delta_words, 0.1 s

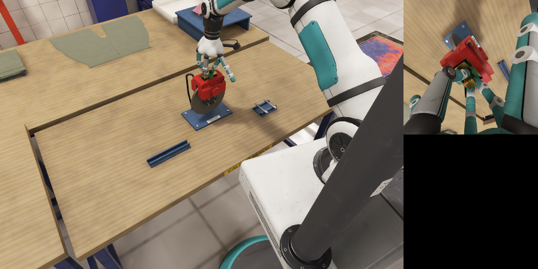R 18 639 930, -7 100 -2, -83 -7 -55, 10, tips 0 -16 146, 112 -37 130, 5 9 147, -7 9 147, -113 -37 129. Base. Camera 892, -1 74 67, 100 2 0

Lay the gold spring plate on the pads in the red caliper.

R left 1 down 3 away 1 tipnear 1 tipright 1 close 10t500517490i499500501m494488492r507488492l499500499 B500500500
